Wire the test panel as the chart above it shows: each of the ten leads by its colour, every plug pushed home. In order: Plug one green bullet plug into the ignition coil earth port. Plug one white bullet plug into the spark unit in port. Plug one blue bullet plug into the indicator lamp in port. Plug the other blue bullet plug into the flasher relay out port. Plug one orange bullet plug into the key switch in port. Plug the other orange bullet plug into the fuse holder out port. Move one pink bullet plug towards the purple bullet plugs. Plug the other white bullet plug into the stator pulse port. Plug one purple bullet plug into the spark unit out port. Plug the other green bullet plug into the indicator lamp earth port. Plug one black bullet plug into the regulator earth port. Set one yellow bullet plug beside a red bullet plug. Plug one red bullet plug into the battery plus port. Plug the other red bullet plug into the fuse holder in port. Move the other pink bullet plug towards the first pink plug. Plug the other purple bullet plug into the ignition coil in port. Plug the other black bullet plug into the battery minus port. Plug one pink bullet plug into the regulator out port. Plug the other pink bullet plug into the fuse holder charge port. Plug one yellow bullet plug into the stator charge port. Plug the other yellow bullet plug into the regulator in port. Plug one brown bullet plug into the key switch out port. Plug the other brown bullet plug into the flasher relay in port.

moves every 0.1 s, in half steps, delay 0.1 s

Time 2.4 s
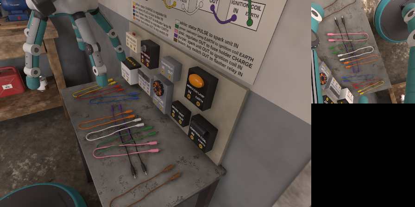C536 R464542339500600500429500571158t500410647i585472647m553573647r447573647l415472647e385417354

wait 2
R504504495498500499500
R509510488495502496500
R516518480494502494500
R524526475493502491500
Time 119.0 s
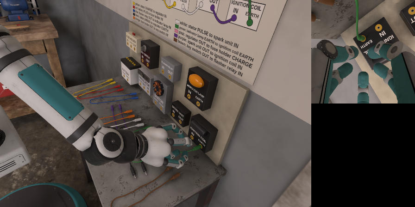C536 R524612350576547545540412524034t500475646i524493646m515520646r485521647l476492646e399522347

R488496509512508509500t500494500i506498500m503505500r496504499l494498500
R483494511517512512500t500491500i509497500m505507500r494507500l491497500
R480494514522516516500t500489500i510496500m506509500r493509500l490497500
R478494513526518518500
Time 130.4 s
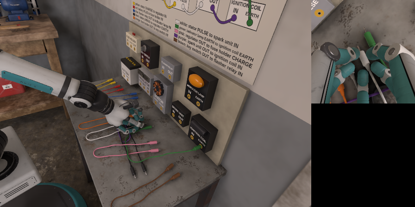C536 R488633397563571530436570470026t500478647i520493646m512516646r488517647l479493647e359544358

Rm501503501r500501500
hold
hold
Rt500502500i499500500m500501501r500499500l501500500
R500502500t500505500i496502500m498498501r502497500l505501500
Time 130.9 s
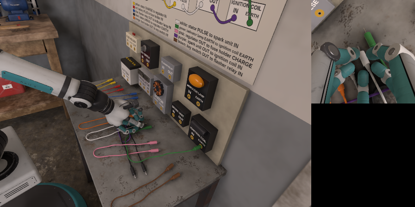C536 R488633397563571531436570469027t500478647i520493646m513517646r487518646l479493647e359544358

Rt500505500m497497500r503496500
Ri496502500m497497500l504502500
R500500500t500503499i496501498m496496498r503497498l504502498
Rt500501500i499500500m499499500r501499500l501501500
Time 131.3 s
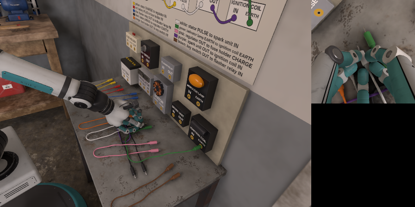C536 R488633397563571531436570469018t500483647i516495646m511514647r490514646l484495647e359544358

hold
hold
hold
Rm499500500
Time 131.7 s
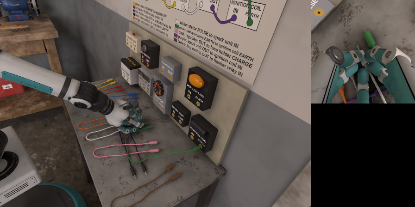C536 R488633397563571531436570470017t500484647i516495646m510513647r490514647l484495647e359544358

hold
Rt500499500m499501500
R502498501t500497500i502499500m500503500r499502500l498499500
R504498501m501503500
Rm501503500r499502500l498499500
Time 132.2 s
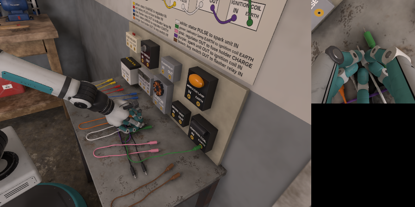C536 R488633397563571531436570470018t500483647i516495646m510514647r490514647l484495647e359544358

Rt500501500i499500500m500501500r500499500l501500500
R500502500t500502500m499499500r501498500
R500504500t500504499i495502498m497495498r503496498l505502498
Rt500502500i499501500m500498500r501499500l502501500
